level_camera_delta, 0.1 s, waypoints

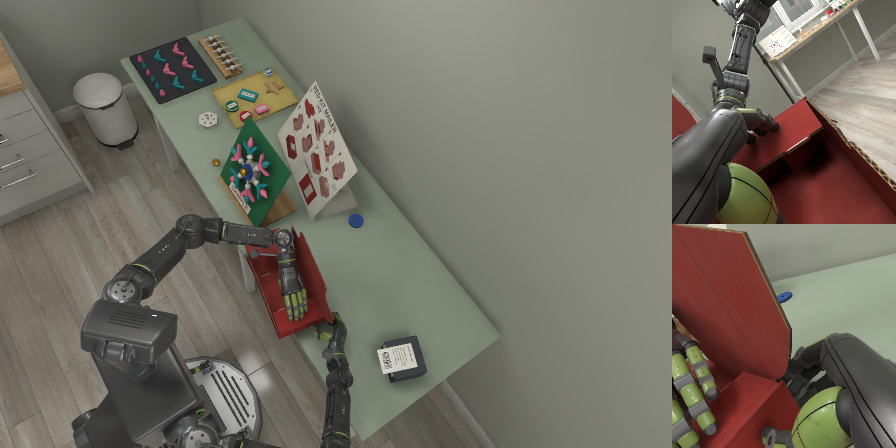R 97 1540 460, -63 47 62, 67 -7 74, 37, tips 13 21 124, 21 73 126, 4 72 125, -13 66 122, -28 69 109. L -9 1551 513, 5 88 -48, -28 47 84, 96, tips 15 9 122, 22 -114 119, 5 -120 118, -12 -118 115, -28 -115 94. Base. Camera 2444, 9 88 47, 100 -10 0

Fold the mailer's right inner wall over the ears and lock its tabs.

R497501502500499500497t503502499i499497499m500499500r500501500l500500500 L501505503512502496496t500497500i499508503m499508503r500501501l500500500 B500500500
